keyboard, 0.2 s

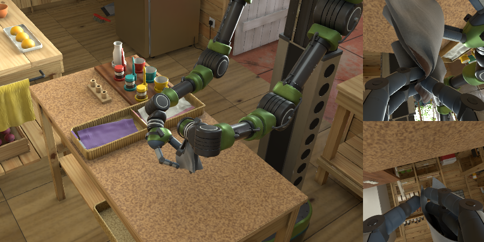R 25 1026 1081, 61 40 -68, 78 -16 61, 3, tips 0 -11 145, 12 9 146, -12 9 146. L 77 895 1083, 17 69 70, -83 -28 47, 0, tips 0 5 141, 12 -7 145, -12 -8 144. Base. Camera 1183, 2 61 79, 100 -3 0

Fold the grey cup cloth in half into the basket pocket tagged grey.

R> x3 thumb 0 4 -2 index 0 -3 -1 middle 0 -3 -1
